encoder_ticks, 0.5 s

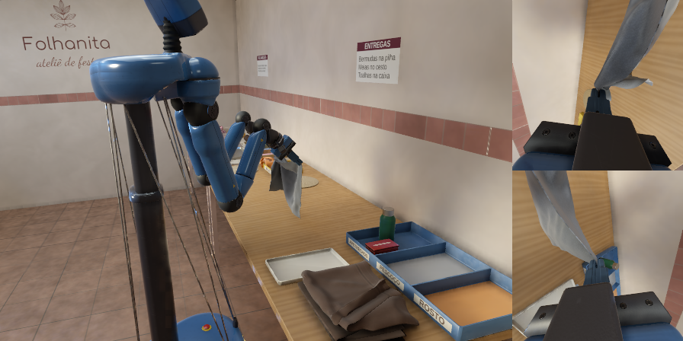R joints -35 12 132 -25 -104 -69, 506 -33 325, 71 -2 -71, 71 -2 71, 2. L joints 10 7 141 8 -103 -96, 514 264 323, 70 -1 -71, -71 1 -70, 2. Torso joints 727. Base. Camera -116 -1397 720, 29 92 -28, 95 -31 -4
1653,2188,3556,1759,860,1259,2,2167,2122,3647,2143,879,951,2,727,0,0,2048

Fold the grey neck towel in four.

1653,2187,3556,1758,860,1259,0,2167,2122,3647,2143,879,950,0,727,0,0,2048
